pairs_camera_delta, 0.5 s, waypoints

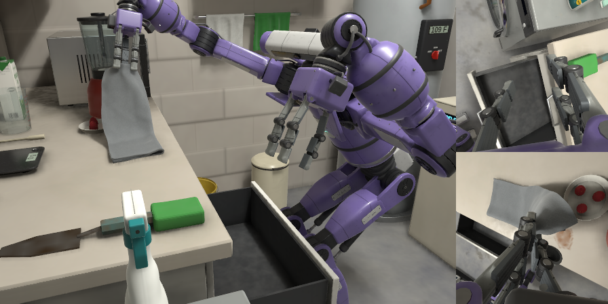R -334 -283 1199, -5 100 -4, -41 2 91, 2. L 128 4 725, -37 93 9, -87 -31 -39, 56. Camera 1327, -2 -93 -38

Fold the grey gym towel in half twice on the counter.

R: position x=-1 y=-9 z=+1 rotation rx=-0.1 ry=+0.0 rz=+0.2 grip=-2 | L: position x=+0 y=+0 z=+0
